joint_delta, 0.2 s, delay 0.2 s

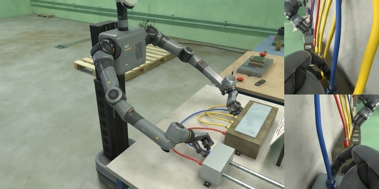R joints 41 34 -34 40 -65 45 36, 743 -218 44, 74 5 -67, -6 100 2, 5, tips 17 30 107, 25 59 109, 6 45 63, -14 43 56. L joints 51 39 -69 37 -20 40 16, 757 206 45, 77 -11 -62, 14 99 -1, 5, tips 17 -30 107, 25 -59 109, 6 -45 63, -14 -43 56. Torso joints 691. Base. Camera 974 -1032 795, -54 70 -48, 80 60 -2

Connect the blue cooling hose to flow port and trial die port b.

R518516465517458472540495t504527485i498475482m500500500r500500500 L537466461436481497508495t505473484i498524482m500500500r500501501 B500500500
